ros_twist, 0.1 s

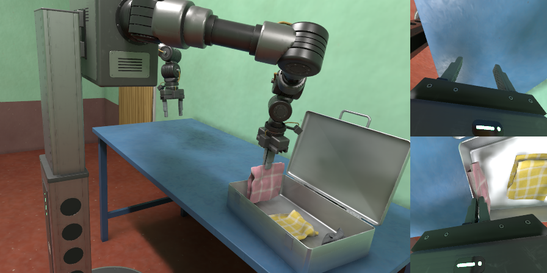R 477 -335 154, 5 14 -99, -9 -99 -14, 4. L 435 285 192, 1 -21 -98, 100 4 0, 70. Base. Camera -268 -1038 541, 54 79 -29, 84 -54 8

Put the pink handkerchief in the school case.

right_twist: {linear: {x: 0.001, y: 0.008, z: -0.023}, angular: {x: 0.11, y: -0.01, z: 0.00}}
right_gripper: {position: 0.006}
left_twist: {linear: {x: 0.000, y: 0.000, z: 0.000}, angular: {x: 0.00, y: 0.00, z: 0.00}}
left_gripper: {position: 0.070}
cmd_vel: {linear: {x: 0.000, y: 0.000}, angular: {z: 0.00}}
